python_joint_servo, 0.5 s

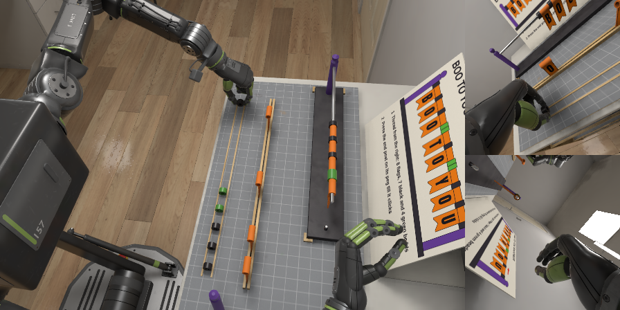R joints 71 8 -44 34 -31 55 4, 734 8 238, 83 55 12, -56 79 27, 6, tips 15 36 124, 21 58 125, 4 58 125, -13 58 122, -28 60 109. L joints 41 103 -58 115 78 -36 24, 393 472 40, 0 0 -100, -100 -1 0, 5, tips 15 -33 124, 16 -61 126, 7 -44 66, -10 -42 58, -21 -40 52. Torso joints 382. Base. Camera 561 -283 844, -16 57 -81, 98 17 -7
right.servo_j([1.240, 0.147, -0.775, 0.592, -0.547, 0.956, 0.077])
right.gripper.move(0.006)
right.move_thumb(0.015, 0.036, 0.124)
right.move_index(0.021, 0.058, 0.125)
right.move_middle(0.004, 0.058, 0.125)
right.move_ring(-0.013, 0.058, 0.122)
right.move_little(-0.028, 0.060, 0.109)
left.servo_j([0.717, 1.799, -1.010, 1.999, 1.354, -0.630, 0.415])
left.gripper.move(0.005)
left.move_thumb(0.015, -0.033, 0.124)
left.move_index(0.016, -0.061, 0.126)
left.move_middle(0.007, -0.044, 0.066)
left.move_ring(-0.010, -0.042, 0.058)
left.move_little(-0.021, -0.040, 0.052)
torso.move(0.382)
base.move(0.000, 0.000, 0.000)

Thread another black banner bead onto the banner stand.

right.servo_j([1.241, 0.146, -0.775, 0.589, -0.547, 0.957, 0.077])
right.gripper.move(0.007)
right.move_index(0.021, 0.057, 0.126)
right.move_little(-0.027, 0.060, 0.109)
left.servo_j([0.774, 1.818, -0.851, 2.016, 1.487, -0.821, 0.361])
left.gripper.move(0.000)
left.move_thumb(0.016, -0.044, 0.121)
left.move_index(0.017, -0.050, 0.122)
left.move_middle(0.007, -0.045, 0.063)
left.move_ring(-0.010, -0.043, 0.056)
left.move_little(-0.021, -0.041, 0.051)
